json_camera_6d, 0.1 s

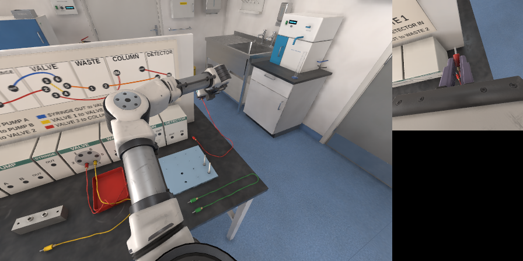R 27 -169 787, -27 13 95, 92 -25 29, 11. Base. Head 0 41. Camera 664, 0 -75 -66
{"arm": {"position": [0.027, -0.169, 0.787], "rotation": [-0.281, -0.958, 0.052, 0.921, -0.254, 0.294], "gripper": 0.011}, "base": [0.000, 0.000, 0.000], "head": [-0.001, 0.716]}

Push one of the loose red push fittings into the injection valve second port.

{"arm": {"position": [0.026, -0.212, 0.748], "rotation": [-0.205, -0.979, 0.007, 0.954, -0.198, 0.223], "gripper": 0.000}, "base": [0.000, 0.000, 0.000], "head": [0.002, 0.716]}
